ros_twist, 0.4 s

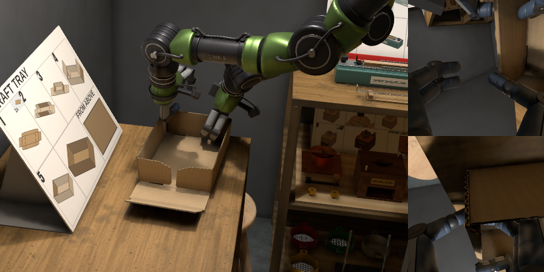R 500 -45 834, 36 3 -93, 8 100 6, 4, tips 0 -13 129, 12 8 127, -12 8 131. L 572 -79 912, -23 -77 -60, 30 53 -79, 36, tips 0 25 128, 12 -28 131, -12 -28 130. Camera 404 1418 1642, 6 -87 -48, -99 -10 6

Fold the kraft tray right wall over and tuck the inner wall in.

right_twist: {linear: {x: -0.001, y: 0.001, z: 0.001}, angular: {x: 0.00, y: 0.00, z: 0.00}}
right_gripper: {position: 0.000}
right_thumb: {thumb_x: 0.000, thumb_y: -0.004, thumb_z: 0.002}
right_index: {index_x: 0.000, index_y: 0.005, index_z: 0.004}
right_middle: {middle_x: 0.000, middle_y: 0.002, middle_z: 0.001}
left_twist: {linear: {x: 0.003, y: 0.008, z: -0.029}, angular: {x: 0.00, y: -0.01, z: -0.01}}
left_gripper: {position: 0.042}
left_thumb: {thumb_x: 0.000, thumb_y: 0.010, thumb_z: 0.004}
left_index: {index_x: 0.000, index_y: 0.000, index_z: 0.000}
left_middle: {middle_x: 0.000, middle_y: 0.000, middle_z: 0.000}
